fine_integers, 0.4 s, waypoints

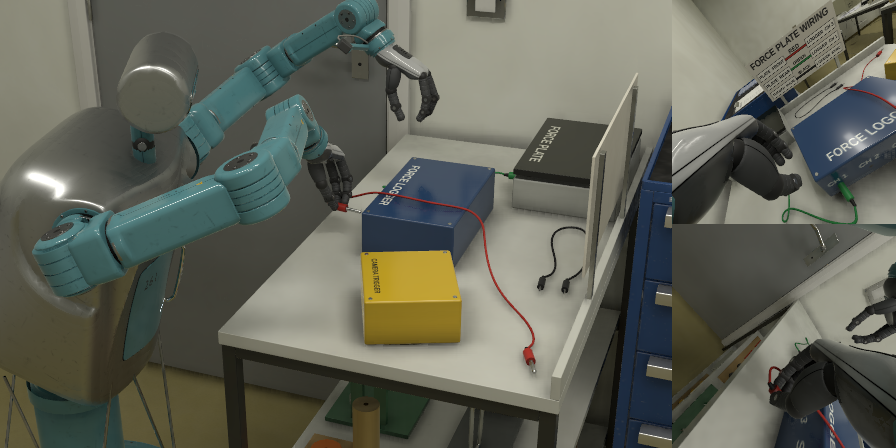R 472 210 64, 25 -6 -97, 22 98 0, 6, tips 15 36 124, 20 58 125, 4 57 125. L 580 398 174, 8 -14 -99, -99 9 -9, 24, tips 15 -27 124, 21 -66 125, 4 -66 125. Base. Camera 902 -1639 929, -21 88 -43, 98 22 -2
47179,21040,6359,3203,28704,-478,636,1492,3619,12361,2039,5832,12530,374,5677,12506,58009,39846,17413,20790,-22894,2450,2392,1538,-2738,12406,2101,-6620,12528,408,-6641,12488,0,0,0

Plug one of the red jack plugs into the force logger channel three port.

48522,23071,4189,2435,28773,-336,0,1792,6319,11261,1976,3912,11712,474,4778,12106,58071,39831,17341,20783,-22889,2446,2431,1542,-2750,12406,2102,-6679,12526,411,-6717,12493,-3,0,0
